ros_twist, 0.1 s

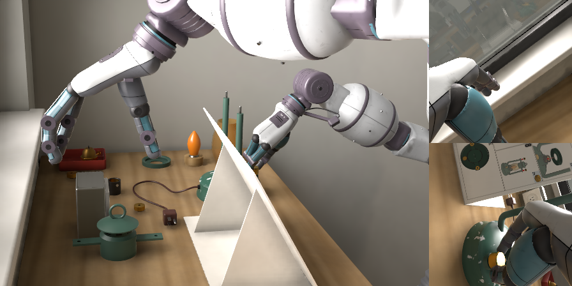R 447 -283 76, 33 -34 -88, 72 69 0, 11, tips 21 36 153, 23 80 154, 9 56 78. L 784 271 309, 0 0 -100, -100 0 0, 119, tips 21 14 152, 30 -130 154, 6 -130 154. Base. Camera 724 1145 598, -11 -95 -30, -99 11 3

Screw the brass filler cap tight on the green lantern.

right_twist: {linear: {x: 0.003, y: -0.005, z: -0.002}, angular: {x: 0.00, y: 0.00, z: 1.05}}
right_gripper: {position: 0.012}
right_thumb: {thumb_x: 0.000, thumb_y: 0.000, thumb_z: 0.000}
right_index: {index_x: -0.001, index_y: 0.011, index_z: 0.000}
right_middle: {middle_x: 0.000, middle_y: 0.000, middle_z: 0.000}
left_twist: {linear: {x: 0.000, y: 0.000, z: 0.000}, angular: {x: 0.00, y: 0.00, z: 0.00}}
left_gripper: {position: 0.119}
left_thumb: {thumb_x: 0.000, thumb_y: 0.000, thumb_z: 0.000}
left_index: {index_x: 0.000, index_y: 0.000, index_z: 0.000}
left_middle: {middle_x: 0.000, middle_y: 0.000, middle_z: 0.000}
cmd_vel: {linear: {x: 0.000, y: 0.000}, angular: {z: 0.00}}
